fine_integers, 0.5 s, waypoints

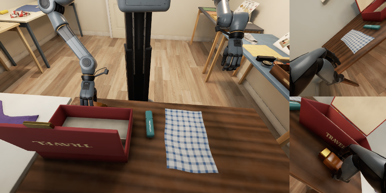R 396 -342 19, 1 1 -100, 96 -27 1, 41, tips 17 21 123, 27 81 125, 6 77 125, -15 75 121. L 422 375 206, -1 0 -100, -95 32 1, 32, tips 17 -23 124, 26 -71 125, 6 -71 125, -15 -71 121. Base. Camera 960 -199 582, -70 18 -69, 22 98 3
39600,-34182,1882,25012,18963,212,4139,1715,2146,12323,2669,8130,12462,560,7741,12503,-1511,7520,12114,42169,37492,20641,18294,-25439,-21,3162,1715,-2259,12363,2569,-7078,12472,560,-7065,12457,-1477,-7147,12112,0,0,0

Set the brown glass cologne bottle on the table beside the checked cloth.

39558,-34211,10455,25027,18968,220,2664,1832,3860,11899,2677,7429,12401,560,6606,12278,-1531,7434,12098,42101,37197,20604,18294,-25440,-20,3153,1722,-2224,12369,2559,-7118,12480,560,-7023,12414,-1503,-7137,12116,-1,1,0
